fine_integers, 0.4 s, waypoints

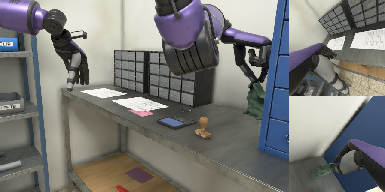R 629 -875 1084, -6 -27 -96, -21 -94 27, 0, tips 27 70 216, 29 95 218, 12 79 110, -18 75 98, -39 74 89. L 764 -24 1010, 0 0 -100, -100 0 0, 168, tips 26 19 216, 37 -182 218, 7 -183 219, -22 -184 213, -49 -181 180. Camera -349 -502 1207, 97 11 -22, 11 -99 1
62916,-87463,108371,28464,-3201,-430,0,2677,6980,21592,2931,9477,21805,1176,7891,11039,-1758,7511,9794,-3854,7354,8878,76422,-2379,100954,22214,-22198,7,16800,2644,1859,21618,3682,-18247,21827,700,-18306,21923,-2186,-18394,21277,-4904,-18085,17996

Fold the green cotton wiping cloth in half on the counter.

62861,-87472,106824,28460,-3203,-430,0,2900,8575,21068,3211,7692,21108,1171,7883,11012,-1777,7527,9814,-3766,7367,8898,76437,-2385,100944,22218,-22206,9,16800,2643,1858,21618,3682,-18247,21827,700,-18306,21923,-2186,-18394,21277,-4904,-18085,17996
